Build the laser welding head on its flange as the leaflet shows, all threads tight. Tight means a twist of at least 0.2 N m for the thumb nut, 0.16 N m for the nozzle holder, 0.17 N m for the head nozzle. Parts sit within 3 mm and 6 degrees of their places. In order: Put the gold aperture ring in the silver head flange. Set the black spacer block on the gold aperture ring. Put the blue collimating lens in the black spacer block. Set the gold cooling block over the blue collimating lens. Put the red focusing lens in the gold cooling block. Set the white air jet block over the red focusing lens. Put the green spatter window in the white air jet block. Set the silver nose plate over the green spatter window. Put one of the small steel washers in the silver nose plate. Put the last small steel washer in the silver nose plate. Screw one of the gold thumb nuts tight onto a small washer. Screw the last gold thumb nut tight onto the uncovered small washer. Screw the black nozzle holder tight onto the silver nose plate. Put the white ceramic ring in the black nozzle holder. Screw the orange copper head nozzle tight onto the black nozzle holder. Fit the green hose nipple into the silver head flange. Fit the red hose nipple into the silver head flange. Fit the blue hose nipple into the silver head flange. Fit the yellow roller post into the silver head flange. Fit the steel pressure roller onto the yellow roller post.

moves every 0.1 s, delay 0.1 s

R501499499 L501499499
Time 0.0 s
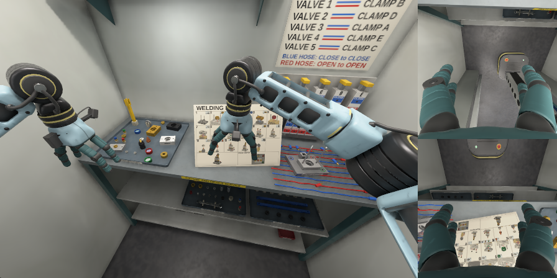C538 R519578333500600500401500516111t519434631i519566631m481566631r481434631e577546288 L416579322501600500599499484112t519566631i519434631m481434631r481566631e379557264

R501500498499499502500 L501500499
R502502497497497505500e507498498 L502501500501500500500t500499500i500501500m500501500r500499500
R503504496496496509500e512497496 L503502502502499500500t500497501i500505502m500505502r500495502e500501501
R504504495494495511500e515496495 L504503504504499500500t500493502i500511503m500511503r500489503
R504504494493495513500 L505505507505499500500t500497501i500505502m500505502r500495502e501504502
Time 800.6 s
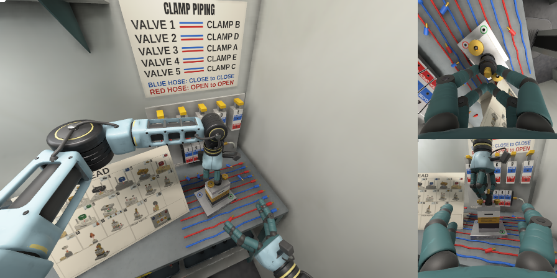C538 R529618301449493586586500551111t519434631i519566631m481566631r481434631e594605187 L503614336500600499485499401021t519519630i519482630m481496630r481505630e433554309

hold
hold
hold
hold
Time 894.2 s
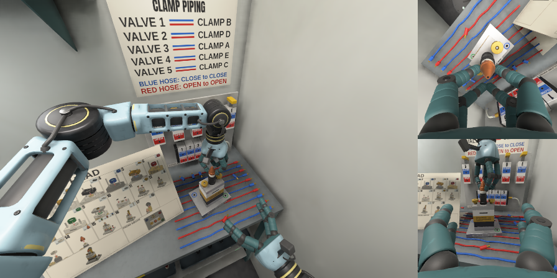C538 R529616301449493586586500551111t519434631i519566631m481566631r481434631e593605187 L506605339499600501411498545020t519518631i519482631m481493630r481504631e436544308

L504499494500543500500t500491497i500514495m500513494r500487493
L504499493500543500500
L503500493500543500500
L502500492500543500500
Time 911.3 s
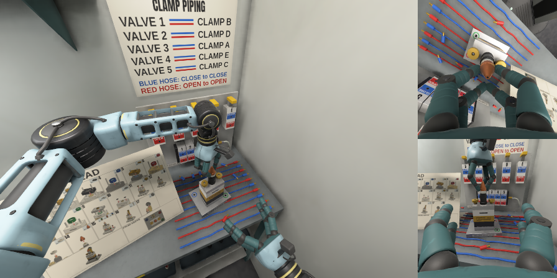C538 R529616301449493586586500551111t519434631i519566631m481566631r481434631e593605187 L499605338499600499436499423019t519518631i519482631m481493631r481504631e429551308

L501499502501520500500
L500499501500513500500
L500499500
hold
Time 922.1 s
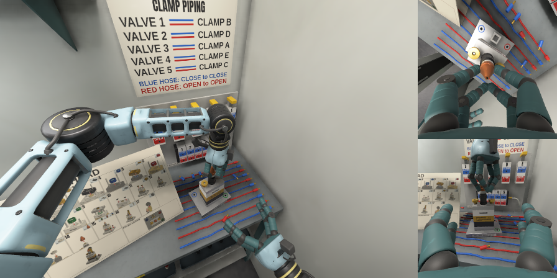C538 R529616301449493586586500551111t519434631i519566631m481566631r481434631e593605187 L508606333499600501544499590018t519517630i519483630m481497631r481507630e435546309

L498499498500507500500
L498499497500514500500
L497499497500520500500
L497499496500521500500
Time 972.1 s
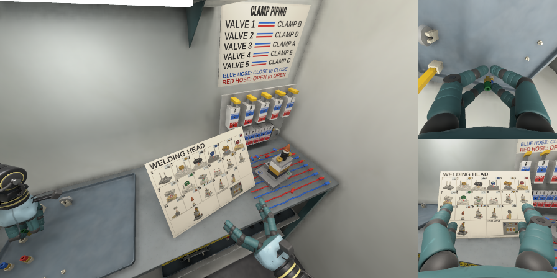C538 R529617301449493586586500551111t519434631i519566631m481566631r481434631e594605188 L365627296479597485561501421002t519512629i519494628m481488630r481514630e376555230

L538487499499501500500
L537487498e500502500
L537486498500501500500
L537486498
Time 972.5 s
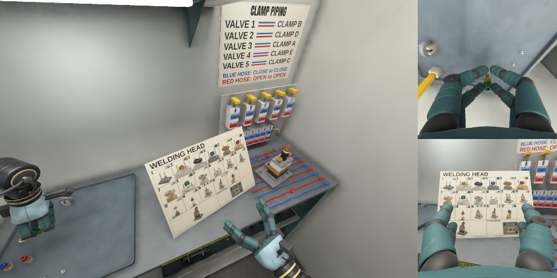C538 R529617301449493586586500551111t519434631i519566631m481566631r481434631e594605188 L376622295479597485560500420002t519512629i519494628m481488630r481514630e376554230

L537486498500501499500
L538486498
L538486499
L537486500500501500500
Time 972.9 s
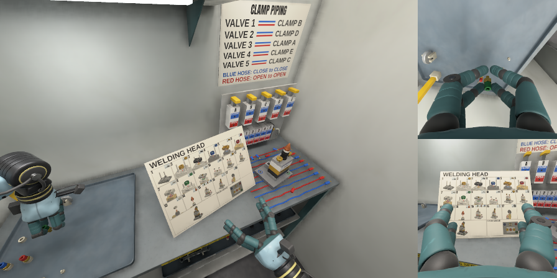C538 R529616301449493586586500551111t519434631i519566631m481566631r481434631e594605188 L386618295479597485559500420002t519512629i519494628m481488630r481514630e376554232

L537485500
L537485501500501500500
L538485501
L537485501499501499500
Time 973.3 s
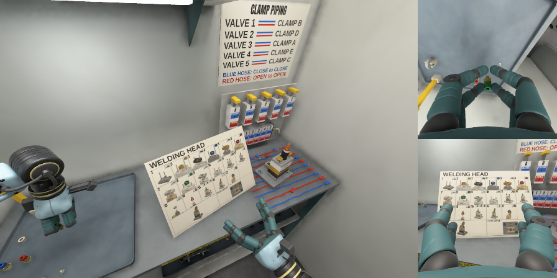C538 R529616301449493586586500551111t519434631i519566631m481566631r481434631e594605188 L398613295479597486559501419002t519512629i519494628m481488630r481514630e375555237

L537485501
L537484501499501500500
L537484502500501500500
L537484502
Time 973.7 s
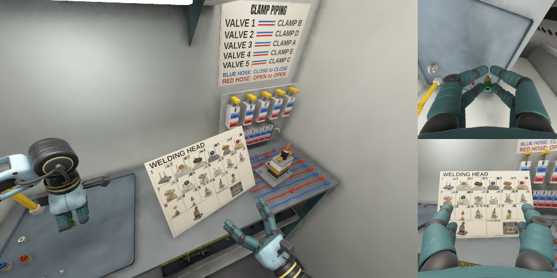C538 R529616301449493586586500551111t519434631i519566631m481566631r481434631e594605188 L409609296479597485558500418002t519512629i519494628m481488630r481514630e375555245

L536484502500501500500
L536484503
L537484503500501499500
L537484503
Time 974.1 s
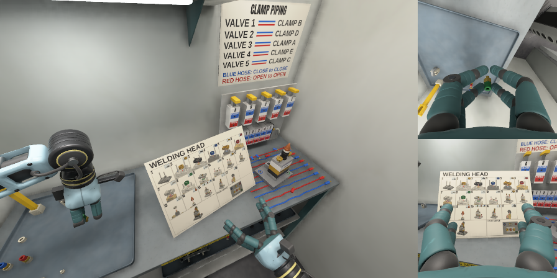C538 R529616301449493586586500551111t519434631i519566631m481566631r481434631e594605188 L420604297478597486557500418002t519512629i519494628m481488630r481514630e376556256

L538484504500501499500e512496540
L537485504
L537486505500501500500
L536488506e519494540
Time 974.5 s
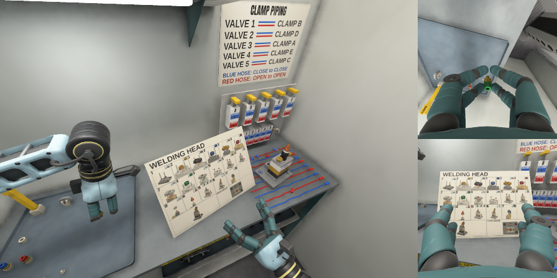C538 R529617301449493586586500551111t519434631i519566631m481566631r481434631e594605188 L432600299479597486556500417002t519512629i519494628m481488630r481514630e380556269

Re500502500 L536487506500501500500
L537487506e523491538
Re501505499 L537487506500501499500
L537487506e526485533
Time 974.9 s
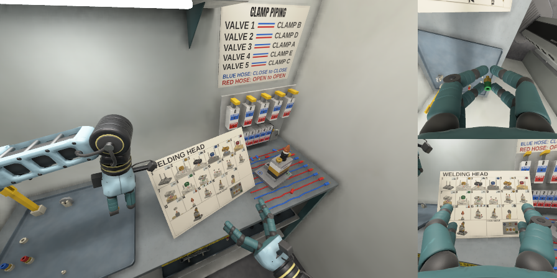C538 R529618301449493586586500551111t519434631i519566631m481566631r481434631e593605188 L443597301478597486555500417002t519512629i519494628m481488630r481514630e387555281

L537489506500501500500e527483531
L538489507500501500500e529476529
L538490507e531476527
L538491508500501500500e531476524
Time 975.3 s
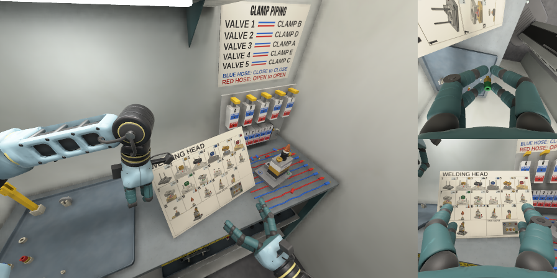C538 R529617301449493586586500551111t519434631i519566631m481566631r481434631e593605188 L455592303478596486554500416002t519512629i519494628m481488630r481514630e396548291

L537492509e532476521
L537493509501501499500e533476518
L536493509501501499500e533476516
L535493510
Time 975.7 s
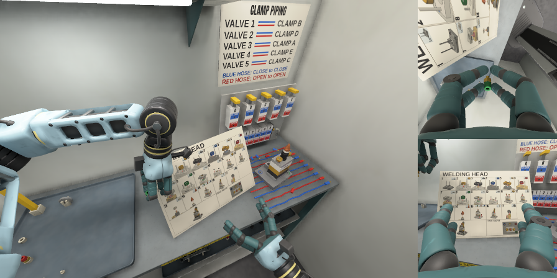C538 R529617301449493586586500551111t519434631i519566631m481566631r481434631e593605187 L467590306478596486554500416002t519512629i519494628m481488630r481514630e407540297

L533494509
L531495509500501499500
L527496507
L523497506
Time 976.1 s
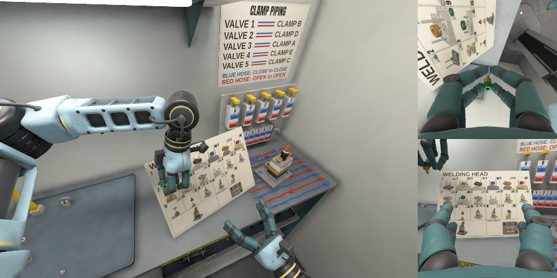C538 R529617301449493586586500551111t519434631i519566631m481566631r481434631e593605187 L478588310478596486553500415002t519512629i519494628m481488630r481514630e416538302

L517498504501501500500
L512498503
L507498501
hold
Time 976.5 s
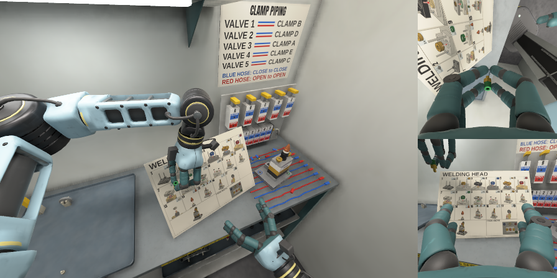C538 R529617301449493586586500551111t519434631i519566631m481566631r481434631e593605187 L482588311478596486552500415002t519512629i519494628m481488630r481514630e421537303

hold
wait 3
L499500499
L498500498
hold
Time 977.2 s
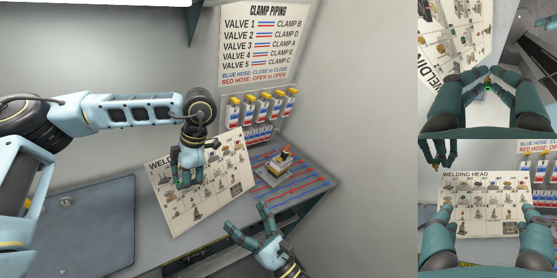C538 R529617301449493586586500551111t519434631i519566631m481566631r481434631e593605188 L483588311478597487552500415002t519512629i519494628m481488630r481514630e421537303

hold
hold
hold
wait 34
B503496499
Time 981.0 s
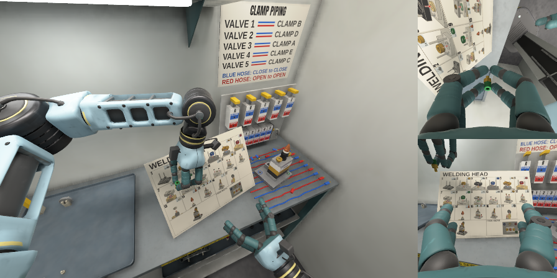C538 R529617301449493586586500551111t519434631i519566631m481566631r481434631e593605187 L483588311478597487552500415002t519512629i519494628m481488630r481514630e421537303

B507489498
B513480497
B518471496
B524463494
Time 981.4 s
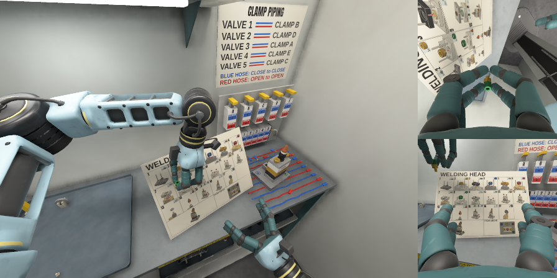C538 R530617301449493586586500551111t519434631i519566631m481566631r481434631e595605188 L483588311478597487552500415002t519512629i519494628m481488630r481514630e423537304

B528457493
B531452492
L500500500 B534447492
B536443491
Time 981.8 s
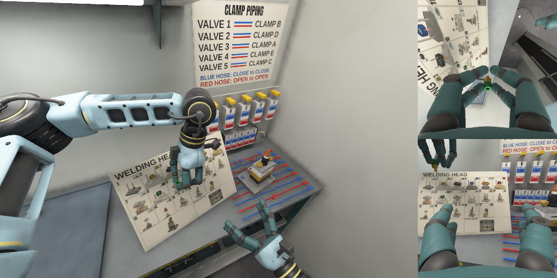C538 R529617301449493586586500551111t519434631i519566631m481566631r481434631e594605188 L483588311478597487552500415002t519512629i519494628m481488630r481514630e421537303

B537441491
B538441491
B537442491
B535445491
